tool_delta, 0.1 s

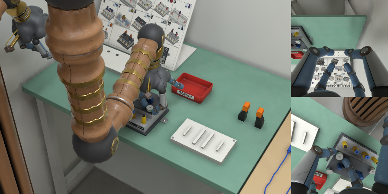R 19 1023 1118, -1 100 0, -65 0 76, 31, tips 0 -25 179, 146 0 157, 0 26 179, -143 0 160. L -333 881 1279, 26 88 39, -94 33 -12, 50, tips 0 35 179, 35 0 179, 0 -35 179, -34 0 179. Base. Camera 1102, 0 66 75, 100 0 0

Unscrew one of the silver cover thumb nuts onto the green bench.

R501500500500500522499t500500500i500500500m500500500r496500496 L500500500500500500499t500500499i500500500m500500500r500500500 B500500500
